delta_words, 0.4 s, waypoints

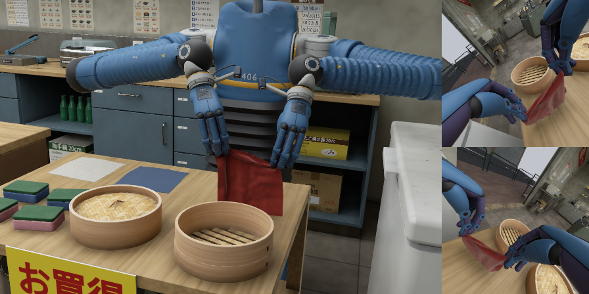R 10 314 994, 21 98 0, 9 -2 -100, 0, tips 15 36 144, 24 47 143, 6 46 143, -10 42 137. L 144 340 991, -21 98 0, 9 2 100, 0, tips 15 -36 143, 23 -47 142, 6 -49 142, -10 -43 137. Camera 1229, 1 30 96, 100 -3 0

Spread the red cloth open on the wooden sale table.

R down 41 away 48 tipnear 7 open 1t501512499i498491496m500496498r500501500 L down 37 away 41 tipnear 6 open 1t501495500i499503499m500502499
